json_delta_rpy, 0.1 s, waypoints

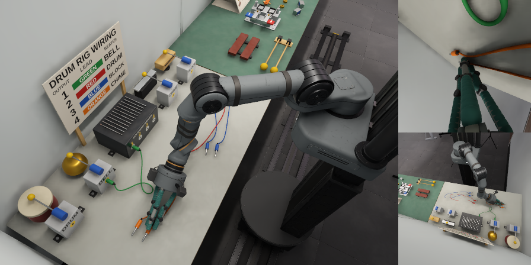R 442 558 21, -4 81 -59, 3 -58 -81, 17. Base. Camera 220 772 980, 22 -53 -82, -89 -46 7

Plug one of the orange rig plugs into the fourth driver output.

{"arm": {"position": {"x": 1.8, "y": 0.4, "z": -0.8}, "rotation": {"roll": -0.3, "pitch": -0.2, "yaw": -0.2}, "grip": 0.00}, "base": {"forward": 0.0, "left": -0.5, "turn_left": 0.0}}
